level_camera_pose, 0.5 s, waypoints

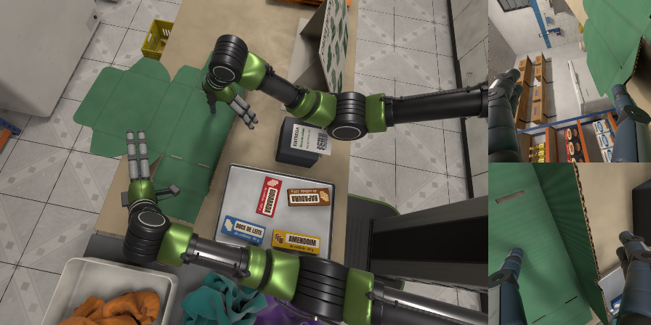R 0 684 396, 30 94 -17, 81 -35 -47, 126, tips 0 -75 145, 12 74 147, -12 73 146. L -231 599 235, -26 11 96, -25 95 -18, 126, tips 0 71 148, 12 -74 146, -12 -74 147. Base. Camera 727, 5 94 34, 100 -5 0
R500671349530594483581465453126t500500500i500500500m500500500 L442650309474511596475595482126t500500500i500500500m500500500 B500500500

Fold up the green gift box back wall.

R501675348537590479579457457126t500502501 L443649313476508597477596486126t500503499 B500500499
